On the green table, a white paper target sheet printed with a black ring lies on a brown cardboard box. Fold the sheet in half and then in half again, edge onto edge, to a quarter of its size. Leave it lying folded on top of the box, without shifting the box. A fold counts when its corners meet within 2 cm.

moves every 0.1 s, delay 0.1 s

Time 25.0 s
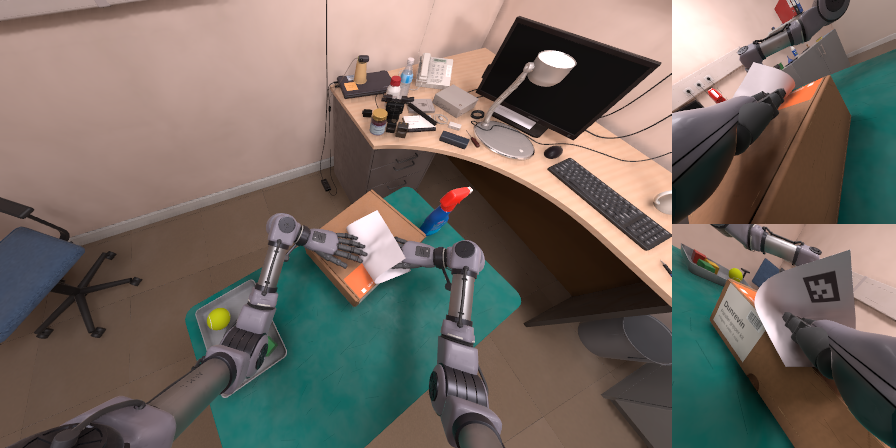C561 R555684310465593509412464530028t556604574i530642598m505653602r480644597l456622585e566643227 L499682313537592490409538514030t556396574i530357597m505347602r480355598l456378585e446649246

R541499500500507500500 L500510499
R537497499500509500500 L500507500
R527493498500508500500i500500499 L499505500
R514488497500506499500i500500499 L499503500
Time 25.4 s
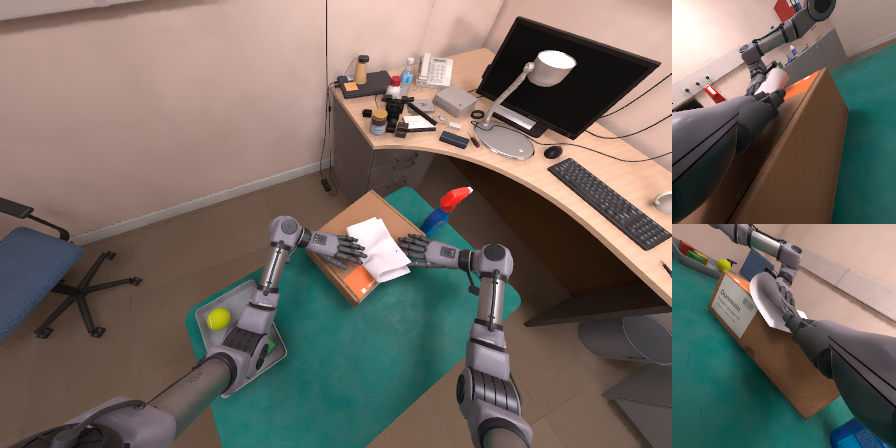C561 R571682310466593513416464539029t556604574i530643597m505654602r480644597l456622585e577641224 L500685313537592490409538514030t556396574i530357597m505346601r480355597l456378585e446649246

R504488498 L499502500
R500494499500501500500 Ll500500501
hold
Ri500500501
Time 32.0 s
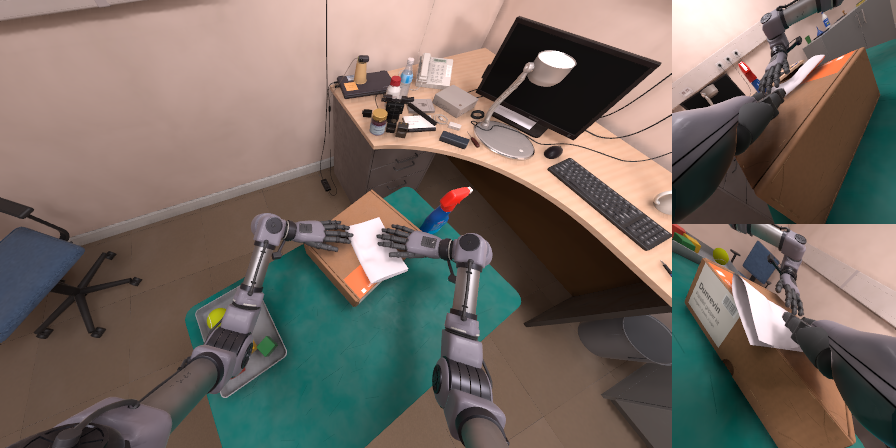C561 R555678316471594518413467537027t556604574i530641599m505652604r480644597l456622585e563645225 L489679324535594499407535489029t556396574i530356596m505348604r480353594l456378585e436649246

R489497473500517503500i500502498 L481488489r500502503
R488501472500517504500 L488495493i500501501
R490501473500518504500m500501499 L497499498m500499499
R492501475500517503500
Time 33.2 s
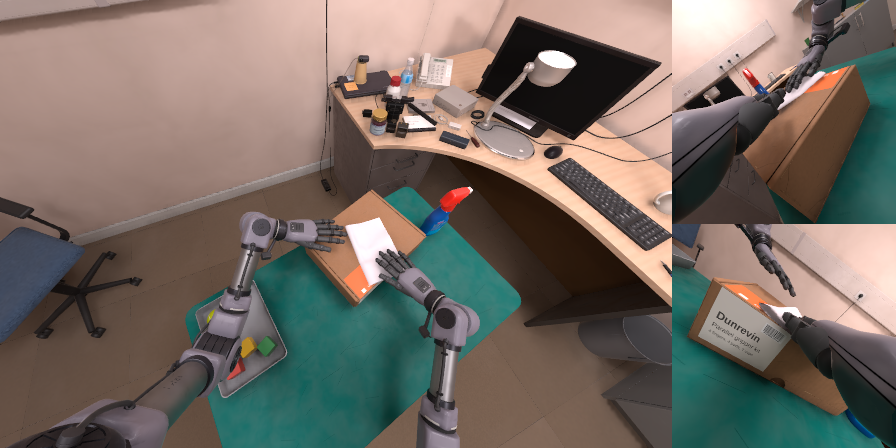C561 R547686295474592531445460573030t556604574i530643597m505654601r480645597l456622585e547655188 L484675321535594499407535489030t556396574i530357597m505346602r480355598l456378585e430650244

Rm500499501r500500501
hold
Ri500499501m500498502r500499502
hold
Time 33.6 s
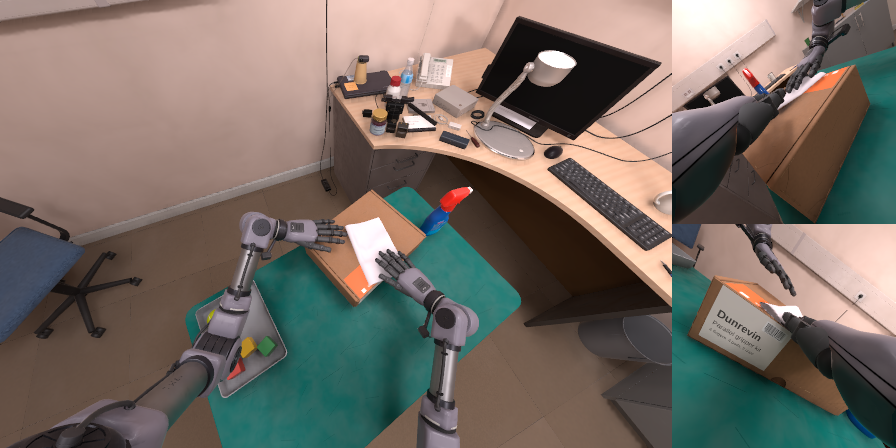C561 R547686295474591531445459573030t556604574i530644596m505655601r480646596l456622585e547655188 L484675321535594499407535489030t556396574i530357597m505346602r480355598l456378585e430650244

R504501500499496500500 L505500504501505501500
R509502501499491499500m500498502r500498502 L511500510501511501500
R515501504499487499500m500497503 L517499514501515501500
R517501505499485500500i500499502 L518499514502516501500
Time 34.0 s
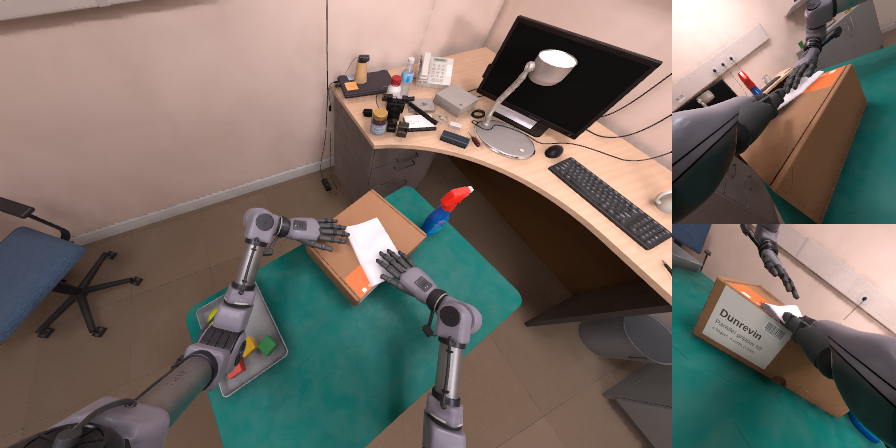C561 R549686295472591530441460570030t556604574i530644596m505655600r480646596l456622585e552655190 L486675323534594497406534497030t556396574i530357597m505346602r480355598l456378585e434648249

R517501504499484500500 L517499513502516501500
R516502505499484500500m500497504 L517499512501516501500
R513502505499485500500r500497503 L516499513501516501500
R512501505499486499500i500498502 L517499513502516501500
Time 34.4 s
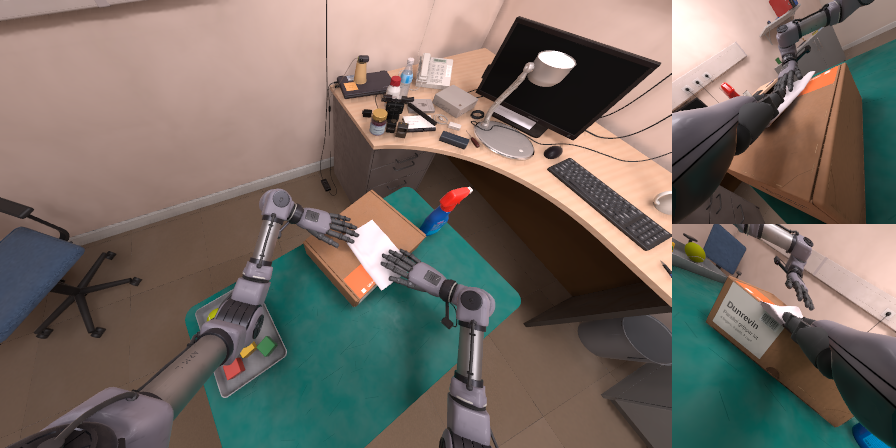C561 R556687297465591522425459552030t556604574i530644596m505654601r480645597l456622585e567651202 L494675330531595491408532524030t556396574i530357597m505346602r480355598l456378585e447639266

R509501504499490499500m500496504 L512499509501511501500
Rm500496504
R500502498
L499501498
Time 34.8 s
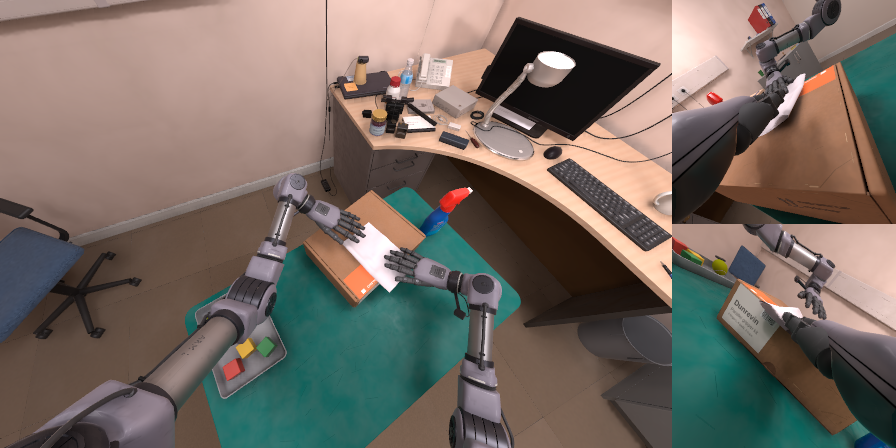C561 R558686299463591518419459543029t556604574i530643597m505653602r480644598l456622585e570649207 L498674333529595488412531536030t556396574i530357597m505346602r480355598l456378585e451633272

hold
hold
L512506490501503498500
Rm500497504 L524513481502505495500
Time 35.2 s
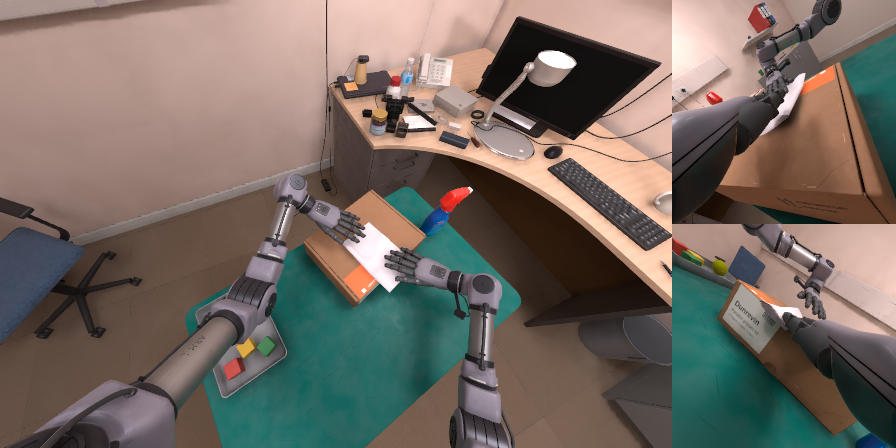C561 R558686299463591518420459543029t556604574i530643597m505653602r480644598l456622585e570649207 L498675332529595488412531536030t556396574i530357597m505346602r480355598l456378585e452634270

L527520479502505495500
R500501499r500499502 L521524483501504496500
R499496500i500499501 L511520491
R500490497 L503513497
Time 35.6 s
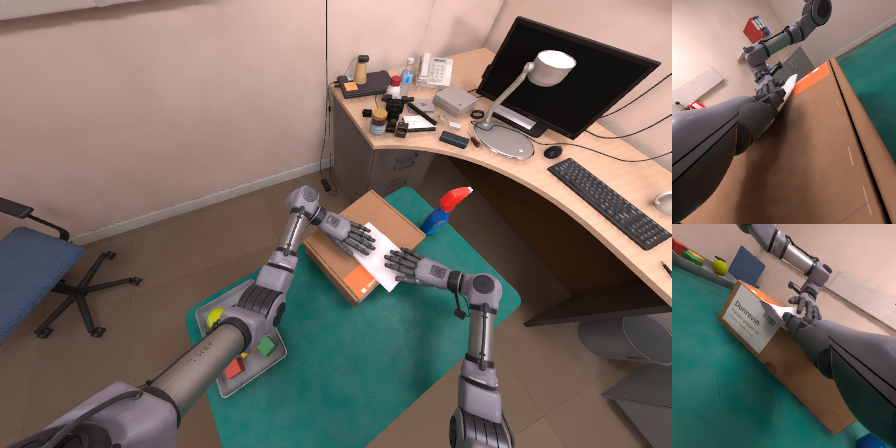C561 R558686299463591518420459543029t556604574i530643598m505653602r480644598l456622585e570649207 L509683324534593488417536543030t556396574i530357597m505346602r480355598l456378585e457636267

R505486484499503498500i500501499r500499500 L499507501501500500500
R510487469498506496500m500501498r500501499
R513491457498508496500m500502497r500501498 Lm500501502
R514494454498508496500m500503497 Li500502502m500502502
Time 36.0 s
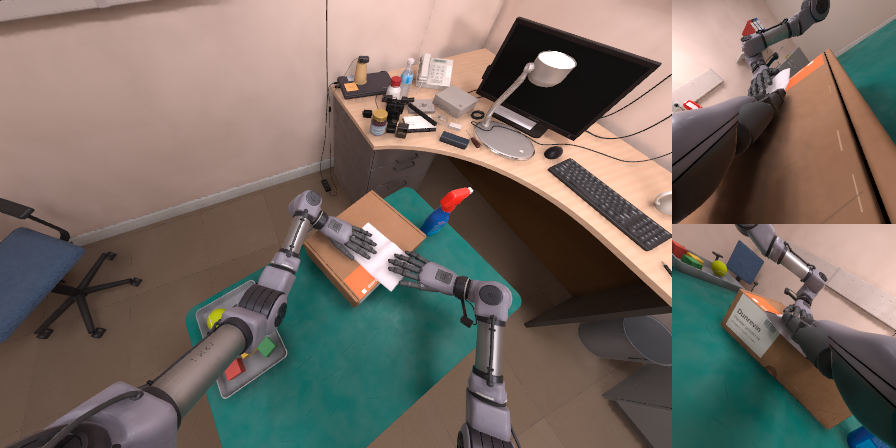C561 R562681290468593518421463549028t556604574i530643597m505651605r480644598l456622585e576649191 L509686325535593488417536543031t556396574i530355595m505345600r480355598l456378585e457636267

R514496454498508496500m500502498r500500499 Li500503502
R513499457498507497500 Li500503503
R507513470499504498500 Lm500503503
R501526484 Li500503503
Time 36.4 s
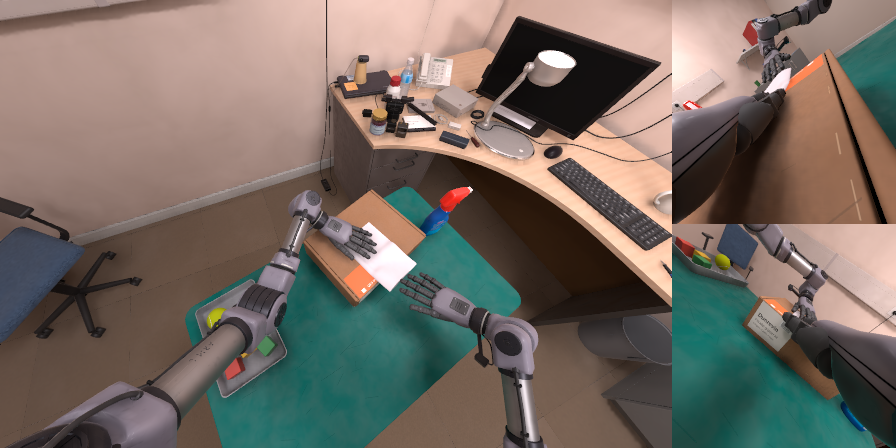C561 R568680271476595519425469558029t556604574i530643597m505653602r480644597l456622585e586642169 L509686324535593488417537543031t556396574i530356595m505346600r480355598l456378585e457636267

R495529498 Li500503504
R491524507 Lm500503504
R484514517
R478503523500500500500 Li500504504
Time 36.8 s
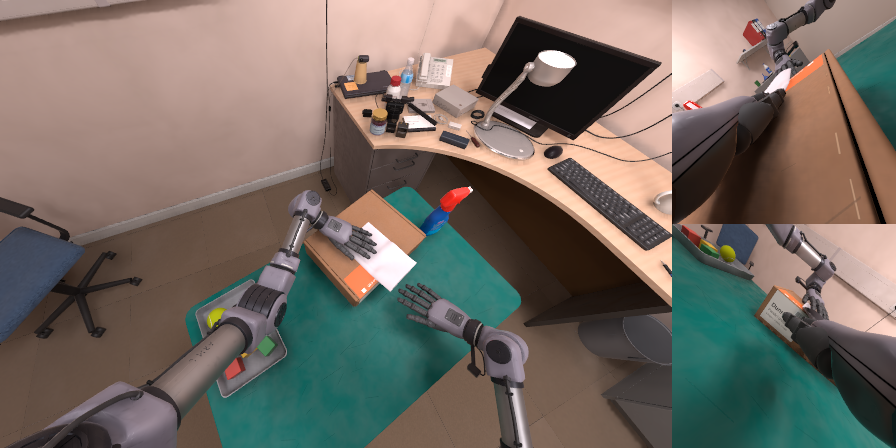C561 R565691271476595519425469559029t556604574i530643597m505653602r480644597l456622585e576648173 L509686325535593488418537543031t556396574i530356596m505346601r480355598l456378585e457636267

R481494519
R489486511 L500502499m500503504
R496479504501500501500 Li499504504
R498477503
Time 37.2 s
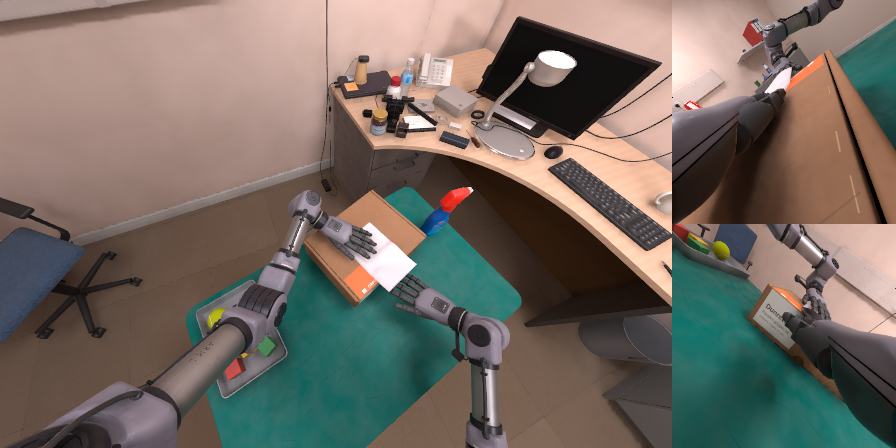C561 R559689277476595519425469559029t556604574i530643597m505653602r480644597l456622585e569651179 L509685325535593488418537543030t556396574i530356596m505346601r480355598l456378585e457636267

R495486507501498502500
R492496514501496502500 Li500503504m500503503
R492501517501494503500
R494502516500492503500 Li500503505
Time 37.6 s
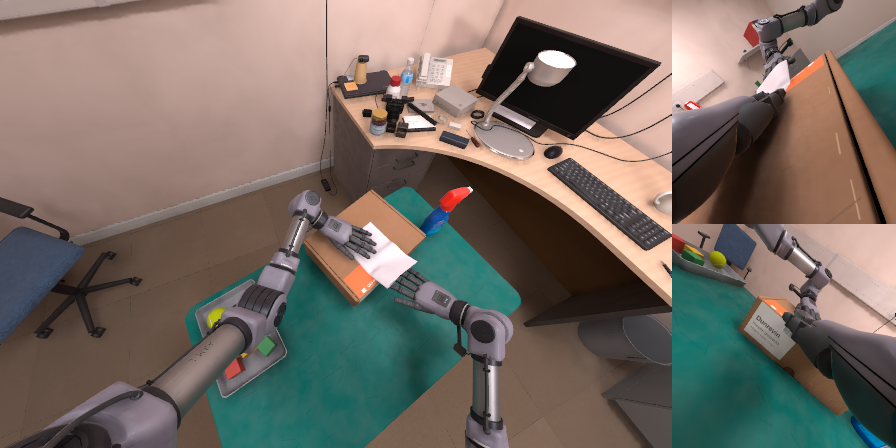C561 R556683281473594520424466556029t556604574i530643597m505653602r480644597l456622585e569652183 L509685324536593488418537543030t556396574i530357596m505346602r480355598l456378585e457636267

R496503516499491503500 Lm500504503
R495502516499492503500
R494497513500495502500
R492492510
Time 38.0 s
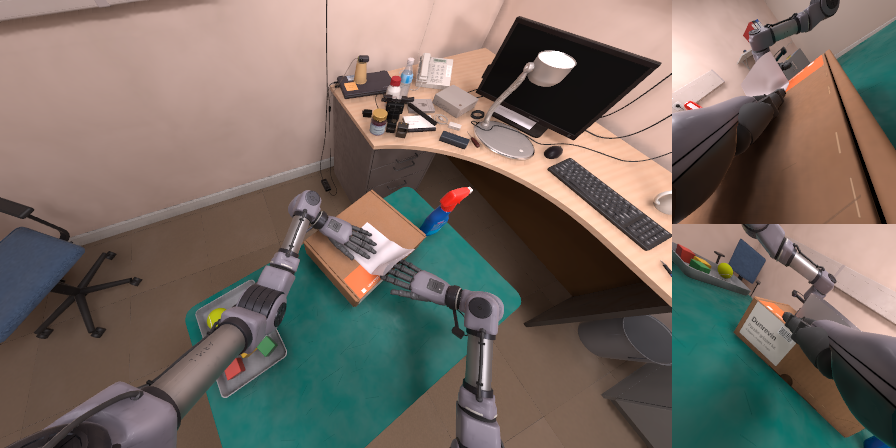C561 R554683288466593516420463547029t556604574i530643597m505653602r480644597l456622585e567652195 L509685324536593488418537543030t556396574i530356597m505347602r480355598l456378585e457636267

R490489509 Li499504504m500503504
R490488510 Li500504503
R489489511
R487492512
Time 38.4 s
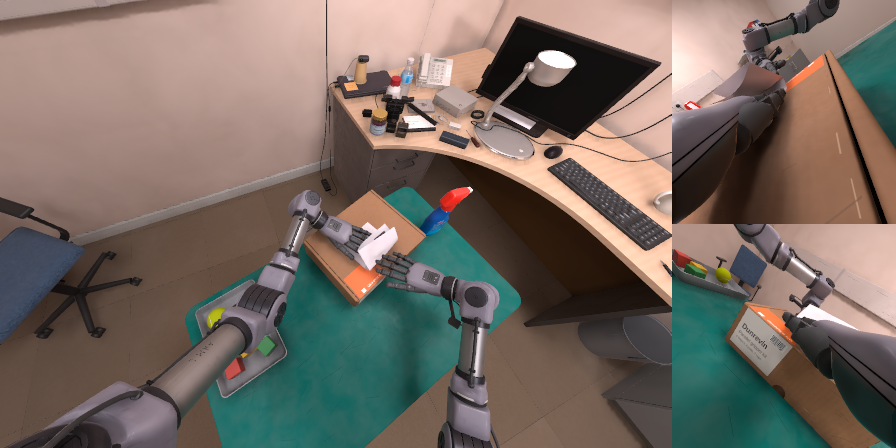C561 R549678293465593515419462545029t556604574i530643597m505654602r480644597l456622585e562652202 L509685325536593488418537543030t556396574i530357597m505347602r480355598l456378585e457636267

R486495513
R487499514 Lm500503504
R488502513
R489503511
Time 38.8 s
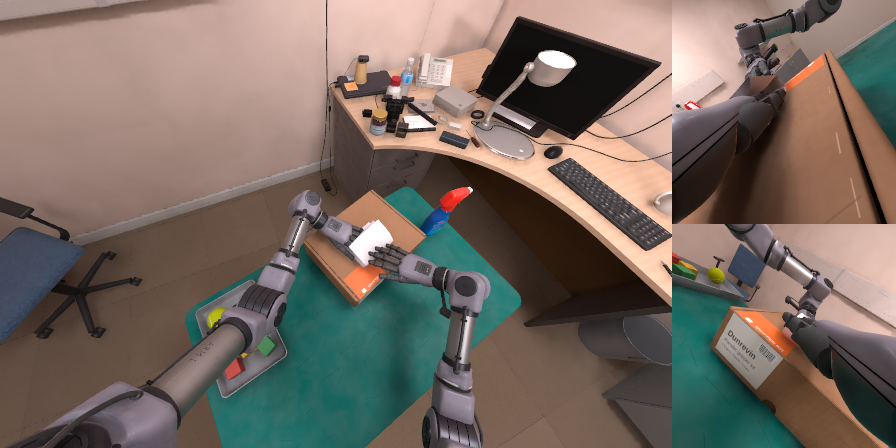C561 R544677298465593515419462545029t556604574i530643597m505654602r480644597l456622585e556652207 L509685325536593488418537543030t556396574i530357596m505347602r480355598l456378585e457636267

R490503509
R493503507 L499502499500500502500
R496499504 L499498498497500504500i500503504
R499495501499500500500 L497495499494500505500
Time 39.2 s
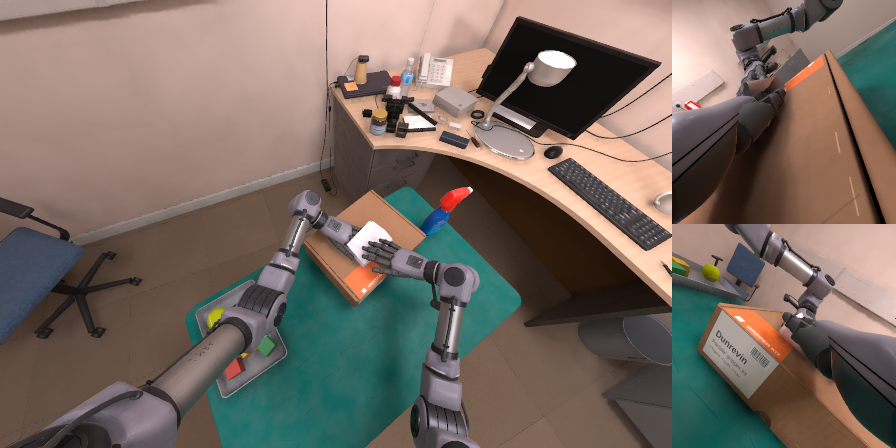C561 R540678303465593515419462545029t556604574i530643597m505654602r480644597l456622585e552651212 L509685325536593488418537543030t556396574i530357597m505346602r480355598l456378585e457636267

R500497499 L489495507495499504500
R500501500 L480497518497499503500i500499499m500501501
R499508500 L474499526498500502500i500497497
R499512501 L473500528m500498498
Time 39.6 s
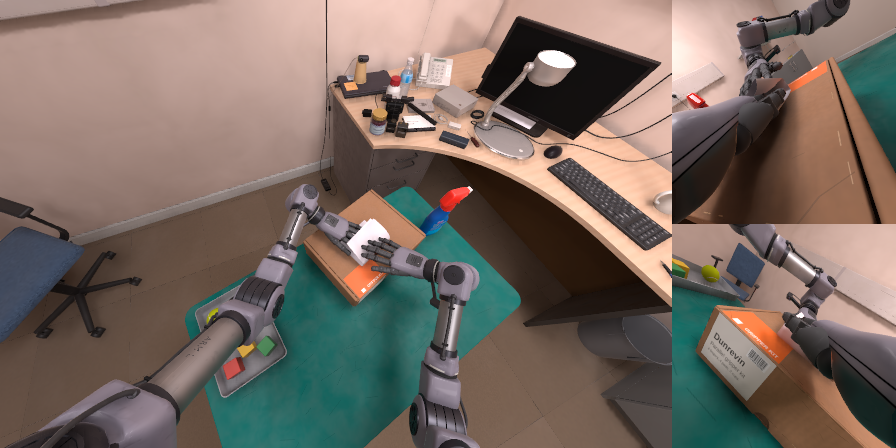C561 R540677303465593515419463546029t556604574i530643597m505654602r480644597l456622585e551651213 L504684327531593481415536539027t556396574i530360600m505349605r480355598l456378585e455632273

R500514500 L480500523502500499500m500498497
R500514500 L489501514505500498500
R500512498 L495503507505501498500
R500507499 L500505503504501498500
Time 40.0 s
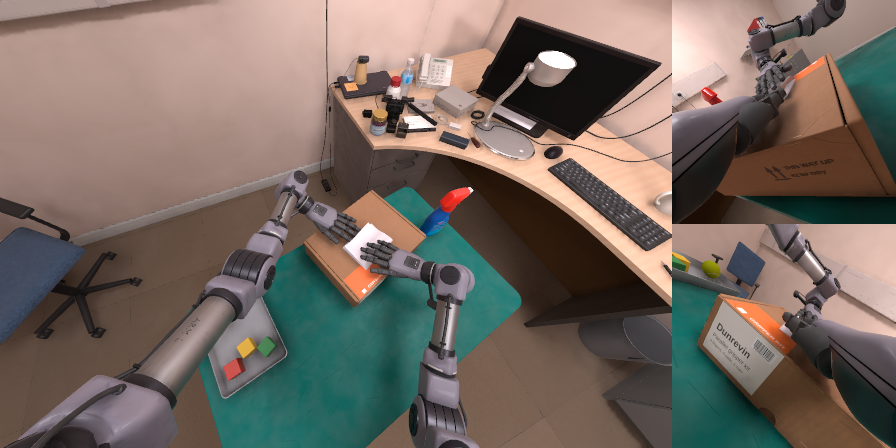C561 R539683303465593515419462545030t556604574i530644596m505654602r480644597l456622585e551651212 L495684337532593484416536541029t556396574i530357597m505347603r480355598l456378585e452621284

R500504501 L501504503504500498500
R500503501i500499501 L501505501
L500504500501500500500
hold
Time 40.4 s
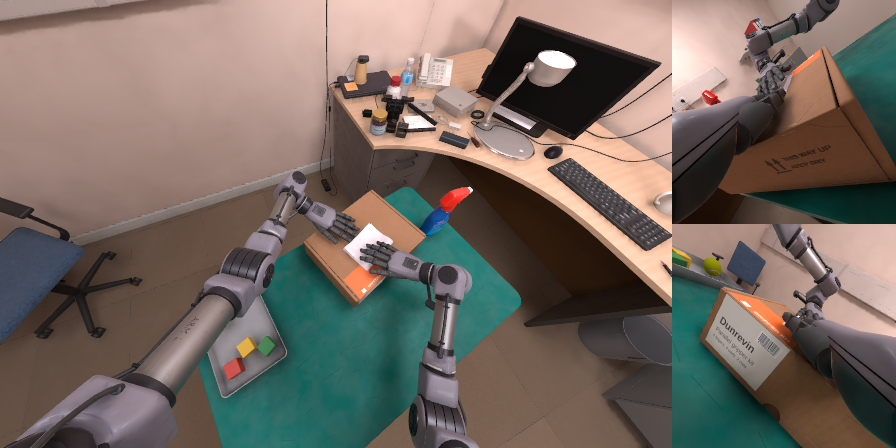C561 R539685303465593515419462545030t556604574i530644596m505654602r480644597l456622585e551651212 L496686338535593488417537543031t556396574i530356596m505346600r480355598l456378585e452619285

L500502499m500501502
Li500502502
Ri500498502 Lm500502503
L500501499i500503503
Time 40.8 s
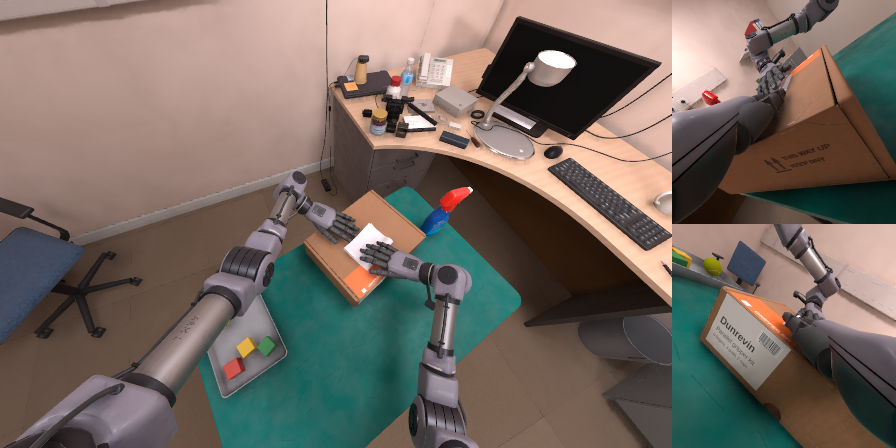C561 R539685303465593515419462545030t556604574i530644596m505654602r480644597l456622585e551651212 L496686339535593488417537543031t556396574i530355595m505345600r480355598l456378585e452620285

L501499498m500503503
L502498497m500503503
L504499496
R501500499 L504501495
